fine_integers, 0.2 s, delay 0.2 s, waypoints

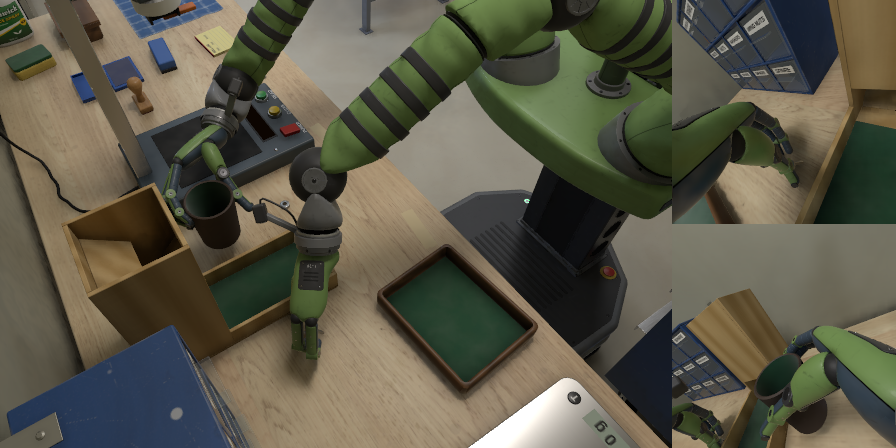R 822 -91 1007, 16 89 -42, 99 -13 11, 82, tips 15 -11 145, 23 85 144, 6 85 144. L 780 134 925, 2 3 -100, -59 -81 -4, 28, tips 15 -19 147, 23 -62 144, 6 -63 143. Camera 906 468 1656, -29 -53 -80, -85 53 -4
82156,-9110,100669,-16140,-15239,-11360,8180,1497,-1147,14507,2309,8532,14406,630,8534,14392,77989,13439,92477,-29551,9598,-144,2830,1519,-1927,14658,2324,-6246,14377,561,-6268,14349

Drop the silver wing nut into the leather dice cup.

82165,-9148,100681,-16145,-15241,-11360,6664,1491,-99,14828,2240,7710,14328,624,8010,14292,78044,13421,92185,-29549,9605,-151,1233,1523,-2778,14658,2324,-5367,14379,660,-5400,14352
